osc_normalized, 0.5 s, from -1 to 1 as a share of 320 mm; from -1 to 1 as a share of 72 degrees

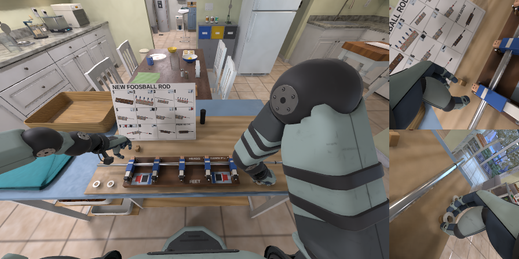R 343 -281 857, -1 1 -100, 1 -100 -1, 21, tips 13 22 104, 20 54 105, 5 56 105, -8 34 50. L 446 286 937, -1 0 -100, -94 35 1, 22, tips 13 -15 104, 13 -63 105, 5 -36 62, -9 -34 55. Base. Camera 134 0 1412, 68 -2 -74, -2 -100 0

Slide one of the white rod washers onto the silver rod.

[-0.028, -0.181, 0.056, 0.345, -0.080, 0.075, 0.85, 0.000, 0.000, 0.000, 0.000, 0.000, 0.000, 0.000, 0.000, 0.000, 0.000, 0.002, -0.009, 0.000, -0.003, 0.001, 0.000, 0.000, 0.000, 0.47, 0.000, 0.000, 0.000, 0.000, 0.000, 0.000, 0.000, 0.000, 0.000, 0.000, 0.000, 0.000, 0.000, 0.000, 0.000]
